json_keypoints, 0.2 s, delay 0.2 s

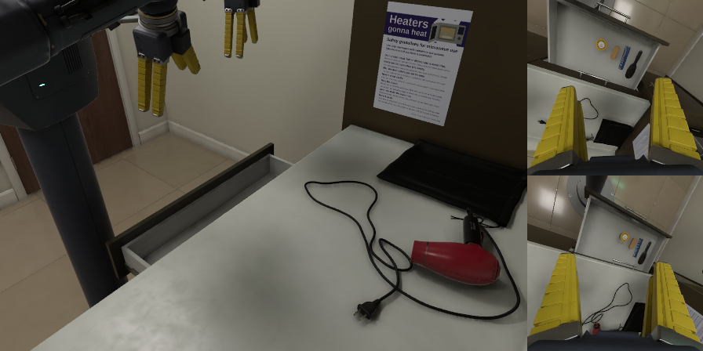R 442 -59 1189, -19 28 -94, 7 96 28, 110. L 454 270 1177, 0 0 -100, -11 99 0, 110. Camera 880 -696 1486, -30 77 -56, 94 35 -2
{"right": {"points": [464.0, -93.4, 1301.5, 437.4, -121.8, 1170.6, 446.1, 3.1, 1206.5]}, "left": {"points": [453.6, 269.6, 1296.5, 446.4, 334.2, 1176.5, 460.9, 204.9, 1176.5]}}

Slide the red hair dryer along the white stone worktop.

{"right": {"points": [503.2, -70.3, 1292.5, 447.2, -54.7, 1169.0, 491.7, 50.9, 1230.8]}, "left": {"points": [453.7, 269.6, 1296.4, 446.3, 334.2, 1176.3, 460.9, 204.9, 1176.4]}}
